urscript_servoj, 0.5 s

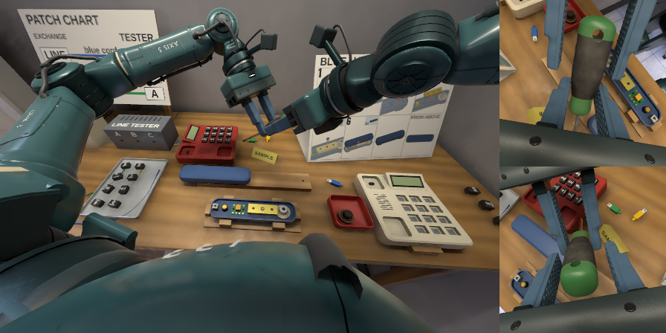R joints 125 25 -109 115 99 -34 28, 412 74 194, 29 64 -71, 91 -42 -1, 50. L joints 92 46 -78 95 -48 85 -65, 422 102 175, -31 -62 -73, -89 45 -1, 28. Torso joints 290. Base. Head 21 48. Camera 103 28 396, 63 24 -74, 35 -94 0
servoj([2.1876, 0.4445, -1.8945, 2.0132, 1.7292, -0.5929, 0.4860]) # right
rq_move(138) # right
servoj([1.6059, 0.8012, -1.3656, 1.6503, -0.8360, 1.4773, -1.1403]) # left
rq_move(189) # left
set_torso([0.290])
set_base([0.000, 0.000, 0.0000])
set_head([0.3600, 0.8361])

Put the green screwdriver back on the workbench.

servoj([2.2348, 0.5859, -1.8113, 2.0750, 1.8607, -0.7046, 0.3825]) # right
servoj([1.6130, 0.8054, -1.3701, 1.6481, -0.8558, 1.4684, -1.1262]) # left
rq_move(203) # left
set_base([0.000, 0.000, 0.0001])
